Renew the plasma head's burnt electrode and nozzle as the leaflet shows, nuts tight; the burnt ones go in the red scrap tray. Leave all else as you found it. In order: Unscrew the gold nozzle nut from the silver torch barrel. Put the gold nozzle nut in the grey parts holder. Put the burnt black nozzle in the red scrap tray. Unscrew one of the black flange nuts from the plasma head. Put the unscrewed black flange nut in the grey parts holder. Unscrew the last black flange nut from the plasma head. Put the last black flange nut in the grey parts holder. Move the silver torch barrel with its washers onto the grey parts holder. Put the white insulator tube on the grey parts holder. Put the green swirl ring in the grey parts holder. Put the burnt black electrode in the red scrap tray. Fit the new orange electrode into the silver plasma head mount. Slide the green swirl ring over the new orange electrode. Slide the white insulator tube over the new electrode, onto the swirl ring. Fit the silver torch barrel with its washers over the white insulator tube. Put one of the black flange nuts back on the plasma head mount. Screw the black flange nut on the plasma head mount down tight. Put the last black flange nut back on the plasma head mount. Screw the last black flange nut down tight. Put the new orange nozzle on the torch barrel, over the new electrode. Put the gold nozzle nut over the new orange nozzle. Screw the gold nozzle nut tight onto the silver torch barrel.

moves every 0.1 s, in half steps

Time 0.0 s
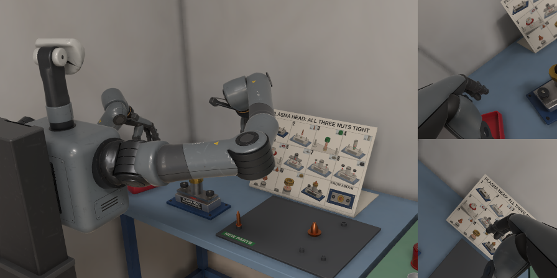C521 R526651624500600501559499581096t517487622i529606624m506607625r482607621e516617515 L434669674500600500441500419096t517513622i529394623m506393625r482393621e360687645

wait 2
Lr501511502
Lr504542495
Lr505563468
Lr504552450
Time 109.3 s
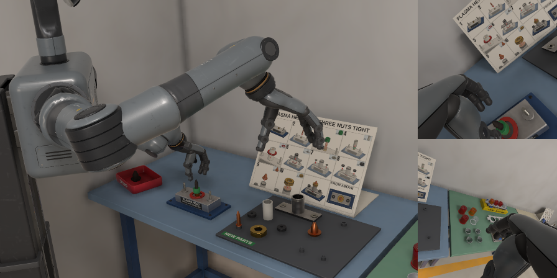C521 R536607510501600500599499516096t517487622i529606623m506607625r482607621e453573439 L478689654500600501434501425044t517483624i526423624m506423625r487460567e377629666

L498534502
L500520500
hold
hold
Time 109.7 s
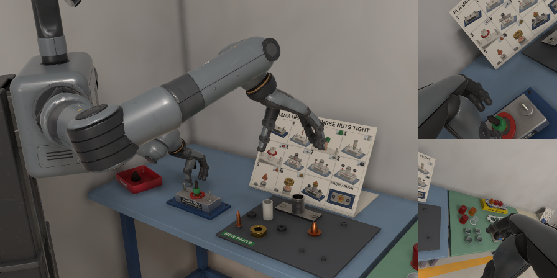C521 R536607510501600500599499516096t517487622i529606623m506607625r482607621e453573439 L478694655500600501434501425044t517483624i526423624m506423625r487460567e376630664

hold
L500510500500500498500
L500520500
L498524500
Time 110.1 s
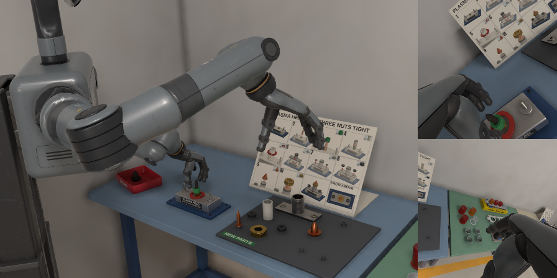C521 R536607509501600500599499516096t517487622i529606623m506607625r482607621e453573439 L477696655501600501434501425044t517483624i526423624m506423625r487460567e376631664

L500526500
L500526500
L500520500e504502499
L500512500e502500502
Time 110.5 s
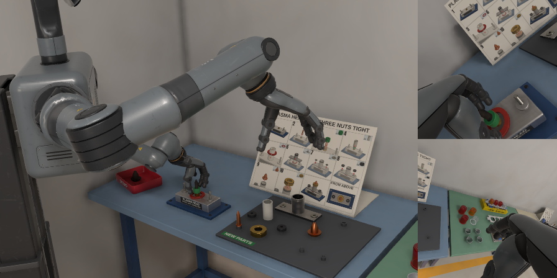C521 R536607510501600500599499516096t517487622i529606623m506607625r482607621e453573439 L477702655501600501434501425044t517483624i526423624m506423625r487460567e376632663

hold
hold
hold
Lt500494500i500505500m500506500
Lt500489500i499511500m500512500
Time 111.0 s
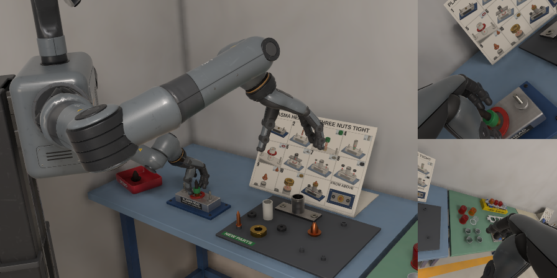C521 R536607509501600500599499516096t517487622i529606623m506607625r482607621e453573439 L477702655501600501434501425042t517482624i526424624m506424625r487460567e376632663

Lt500488500i499511500m500512500
Lt500489500i499511500m500513500
Lt500490500i499510500m500506500
Lt499500500i500502500
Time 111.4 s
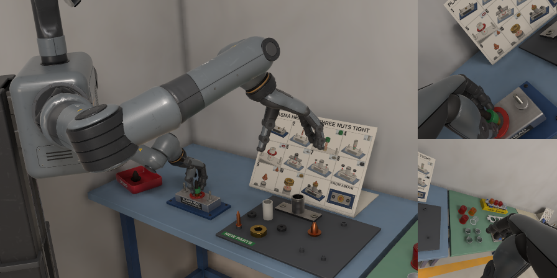C521 R536607510501600500599499516096t517487622i529606623m506607625r482607621e453573439 L477702655501600501434501425018t517471624i525436625m506437626r487460567e376632663

Lt500497498m500502498r500500499
Lt501492497i500502499m500504498r500500497
Lt502488496i500503498m500504497
Lt502490497i500504498r500500497
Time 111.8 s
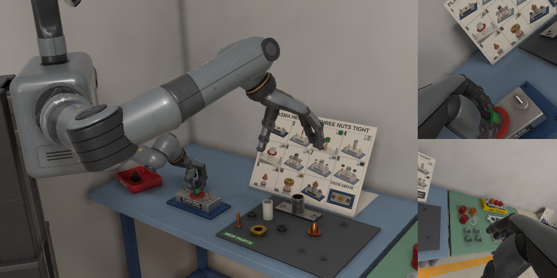C521 R536607510501600500599499516096t517487622i529606623m506607625r482607621e453573439 L477702655501600501434501425018t517470623i525436625m506437625r487460565e376632663

Lt501490498i500505499m500506498r500500497
Lr500500497
Lr500500497
hold
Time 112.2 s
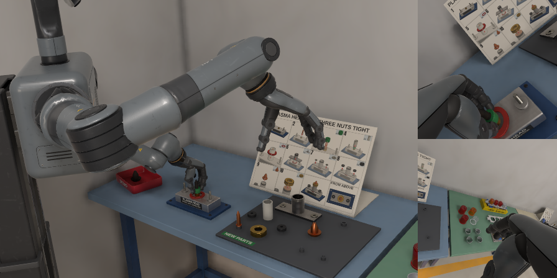C521 R536607510501600500599499516096t517487622i529606623m506607625r482607621e453573439 L477702655501600501434501425017t517470624i525436625m506438625r487460561e376632663

Lr500500497
L500492500
L500480500
L500468500r500499498
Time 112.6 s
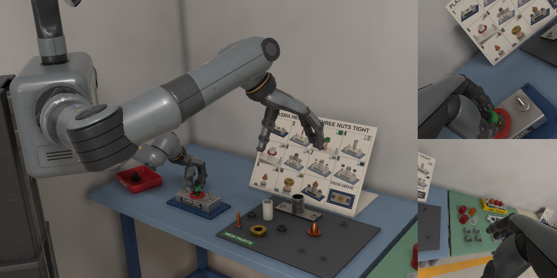C521 R536607510501600500599499516096t517487622i529606623m506607625r482607621e453573439 L477699655501600501434501425017t517470624i525436625m506438625r487460558e376631663

L500458500
L500452500
L500452500i500505498r500498499e498482514
L515460496e515492512
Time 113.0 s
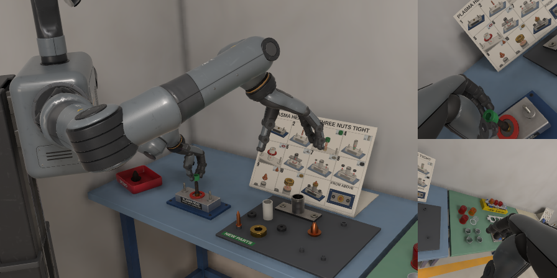C521 R536607509501600500599499516096t517487622i529606623m506607625r482607621e453573439 L478689655501600501434502425017t517470624i525436625m506438625r486458556e375628665

L542472489e540514503
L568486484e567532494
L589500479e586542487
L602510476e599542480
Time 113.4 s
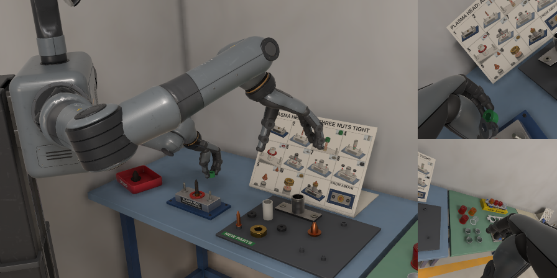C521 R536607510501600500599499516096t517487622i529606623m506607625r482607621e453573439 L494687651501600501435501424017t517471624i525436624m506438625r486457556e389634664

L602514476e598534476
L600520476e597526470
L598526476e593520465
L596532478e589514463
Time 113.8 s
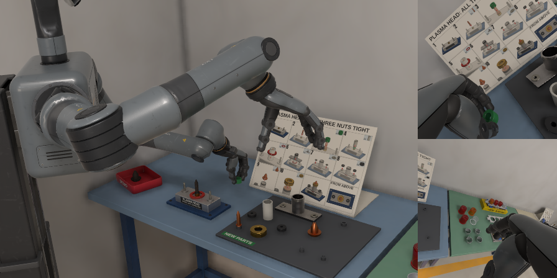C521 R536607510501600500599499516096t517487622i529606623m506607625r482607621e453573439 L516692646500600501435501424017t517471624i525436624m506438625r486457556e411640658

L594540477e586510458
L585552480e576506455
L575566481e571504450
L552568488
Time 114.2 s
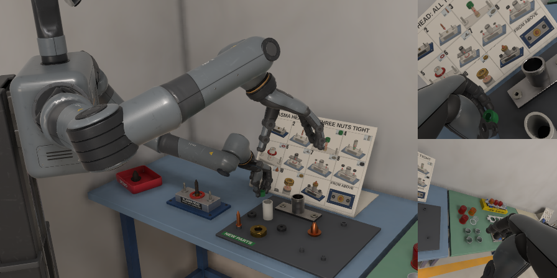C521 R536607509501600500599499516096t517487622i529606623m506607625r482607621e453573439 L534704641500600501434500424017t517471624i525436624m506438625r486457556e429642648

L525560495
L506546499
L498532502
L496520501
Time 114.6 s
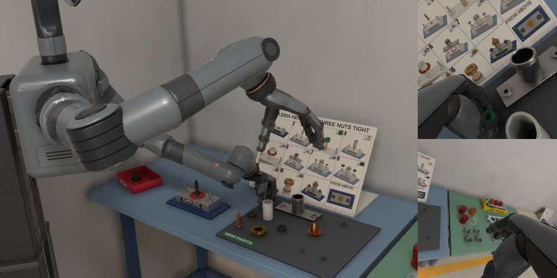C521 R536607510501600500599499516096t517487622i529606623m506607625r482607621e453573439 L536713641500600501434501424017t517471624i525436624m506438625r486457556e433643643

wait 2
L500500500t501492498i500503499m500504499
Lt500497500i500501500m500501500
Lt500501500i500499500m500499500
Lt500501500i500499500m500499500
L500500502t500502500i500498500m500498500
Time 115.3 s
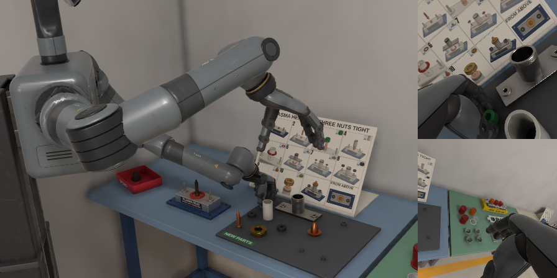C521 R536607510501600500599499516096t517487622i529606623m506607625r482607621e453573439 L536713641501600501434501424020t516472624i525435624m506436625r486457556e433643642

Lt500502500i500498500m500498500
Lt500506500i501494500m500493500r500501502
Lt500506499i501494500m500492499r500501505
Lt500506499r500501505
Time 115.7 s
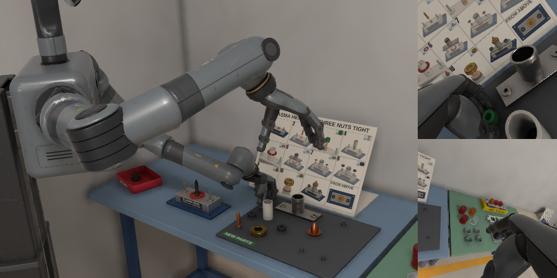C521 R536607510501600500599499516096t517487622i529606623m506607625r482607621e453573439 L536713641501600501434501424030t516477624i526430624m506430625r487458558e433643642

Lt500502500r500501505
Lr500501505
Lr500501505
L500496500
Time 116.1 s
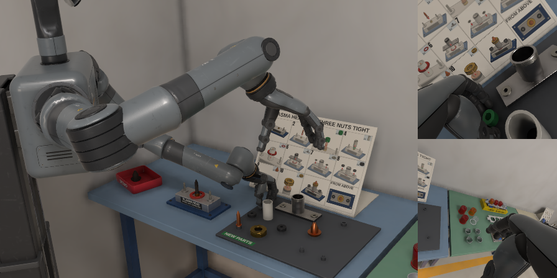C521 R536607509501600500599499516096t517487622i529606623m506607625r482607621e453573439 L536713641501600501434501424035t516479624i526428624m506427624r487459565e433643642

L500476500
L496454500
L481438504
L463428509e460494543
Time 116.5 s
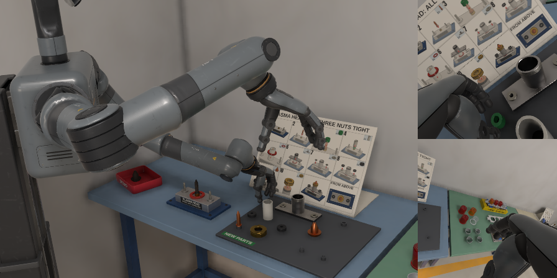C521 R536607509501600500599499516096t517487622i529606623m506607625r482607621e453573439 L534704641501600501434501424035t516479624i526428624m506427624r487459566e430642646

L438434514e443494549
L421446518e428494547
L409456521m500501500
L405464520
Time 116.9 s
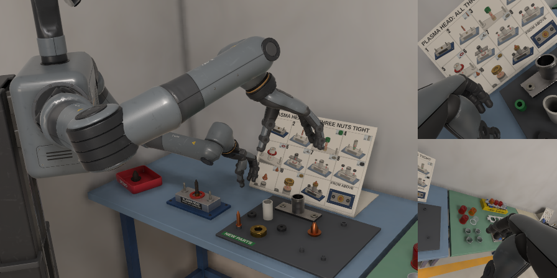C521 R536607510501600500599499516096t517487622i529606623m506607625r482607621e453573439 L518692645501600501434502424035t516479624i526428624m506427624r487459566e415641656

L402472522
L402478522e409476533
L402482522e407468531
L400488524e404464526
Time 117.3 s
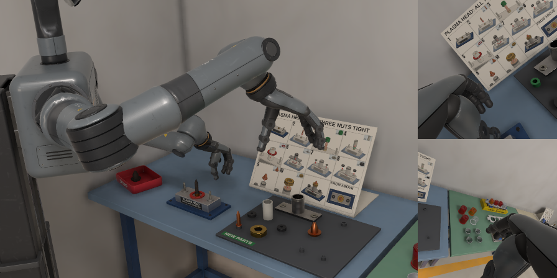C521 R536607510501600501599499516096t517487622i529606623m506607625r482607621e453573439 L497686650502600501434502425034t516479624i526428624m506428624r487459566e395636663

L402496524e405460518
L413502519e416458512
L440512513e443470505
L469520508e470488500
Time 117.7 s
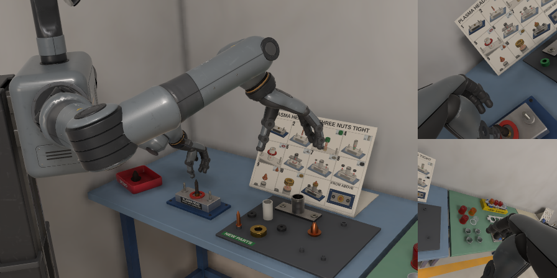C521 R536607510501600500599499516096t517487622i529606623m506607625r482607621e453573439 L479687654501600501434502425034t516479624i526428624m506428624r487459566e377628666

L490514503e490498499
L498506500
hold
hold
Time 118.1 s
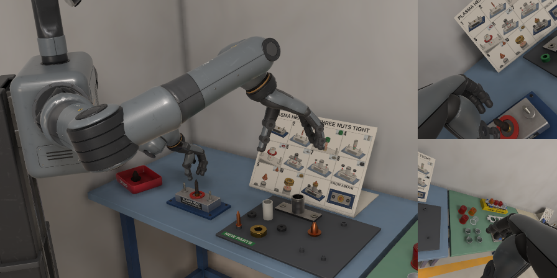C521 R536607510501600500599499516096t517487622i529606623m506607625r482607621e453573439 L477689654501600501434501425034t516479624i526428624m506428624r487459566e376628666

L498510500t500497500i500502500m500502500
L498524500t500495500i500504500m500504500
L500532502
L502534500t501489498i500505499m500505499r500500499
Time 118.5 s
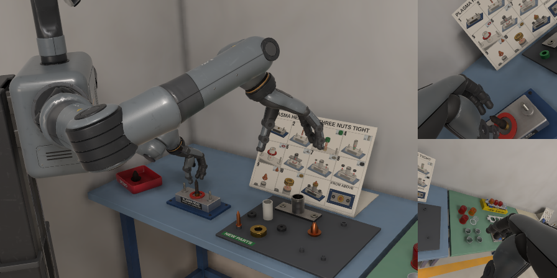C521 R536607509501600500599499516096t517487622i529606623m506607625r482607621e453573439 L477693654501600501434501425027t516475624i526431624m506432624r487459566e376629665

L500532500t500499500i500501500m500501500r500501500
L500524500t501491498i500504499m500504499
L500512500t500504501i500499501m500499501
hold
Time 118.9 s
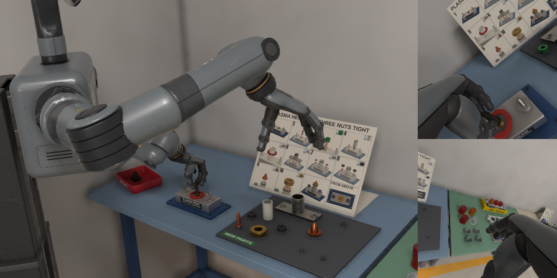C521 R536607509501600500599499516096t517487622i529606623m506607625r482607621e453573439 L477698654501600501434501425017t517468623i525434624m506435624r487460566e376631663

hold
hold
Lt500495500i499506500m500505500
hold
